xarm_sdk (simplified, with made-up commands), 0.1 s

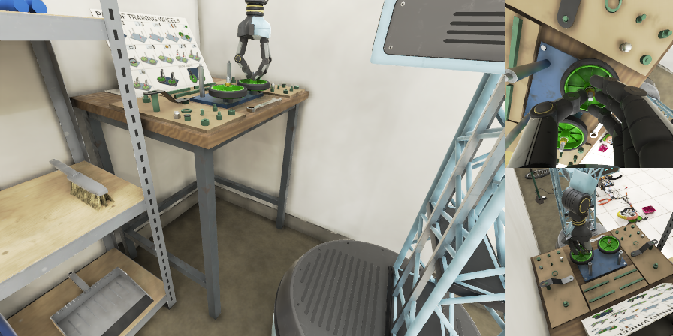R 595 -250 888, 0 0 -100, -94 -34 0, 12, tips 0 -15 175, 30 10 178, 0 21 178, -30 9 178. Base. Camera 146 586 1012, 40 -78 -49, -88 -48 3
arm.set_servo_cartesian([595.1, -249.6, 888.4, -180.0, 0.1, -70.3])
arm.set_gripper_position(68)
arm.move_thumb(0.0, -14.6, 175.1)
arm.move_index(30.3, 9.8, 177.7)
arm.move_middle(0.0, 20.9, 178.1)
arm.move_ring(-30.3, 9.4, 177.6)
base.move(0.0, 0.0, 0.0)

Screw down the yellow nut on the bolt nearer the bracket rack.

arm.set_servo_cartesian([593.7, -249.5, 886.1, -180.2, 0.2, -70.1])
arm.set_gripper_position(195)
arm.move_thumb(0.0, -30.5, 176.1)
arm.move_index(30.3, 27.1, 178.2)
arm.move_middle(0.0, 27.8, 178.5)
arm.move_ring(-30.3, 27.2, 178.1)
